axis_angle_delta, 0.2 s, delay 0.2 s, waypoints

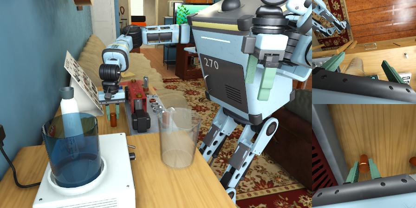R 542 -174 48, 0 0 -100, 98 -18 0, 28. L 326 364 332, 0 0 -100, 57 82 0, 110. Base. Camera 757 692 496, -41 -82 -40, -90 44 1

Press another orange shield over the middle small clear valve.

right position: 0.1 1.1 3.6; gripper: 2.2
left position: 0.0 0.0 0.0; rotation: -1.00 0.03 -0.05 0.2
base: 0.0 0.0 0.0
